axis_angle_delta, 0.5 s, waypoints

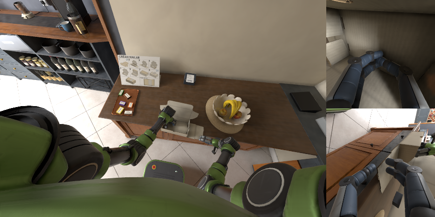R 399 -260 6, 26 78 -56, 4 57 82, 22, tips 0 -20 145, 12 19 147, -12 19 147. L 495 -7 16, 7 -48 -88, 6 88 -48, 0, tips 0 -3 139, 12 -4 145, -12 0 144. Base. Camera 98 10 925, 50 9 -86, 18 -98 0

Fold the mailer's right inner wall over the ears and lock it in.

right position: 4.4 1.4 4.2; rotation: 0.12 -0.61 -0.78 0.1; gripper: 2.2; thumb: 0.0 0.0 0.0; index: 0.0 0.0 0.0; middle: 0.0 0.0 0.0
left position: -0.2 0.2 -0.4; rotation: 0.96 0.07 -0.28 0.4; thumb: 0.0 -1.6 -1.2; index: 0.0 2.1 -1.2; middle: 0.0 1.9 -1.1
base: 0.0 0.0 0.0
